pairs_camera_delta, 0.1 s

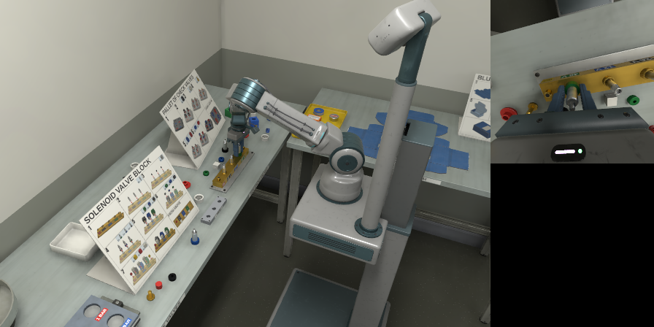R -30 -53 1897, -1 80 60, -51 51 -69, 29. Base. Camera 1148, 1 -80 -60

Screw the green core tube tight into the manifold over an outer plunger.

position x=+0 y=+0 z=+0 rotation rx=-0.2 ry=+14.4 rz=+10.8 grip=-12 | base forward=+0 left=+0 turn_left=+0.0
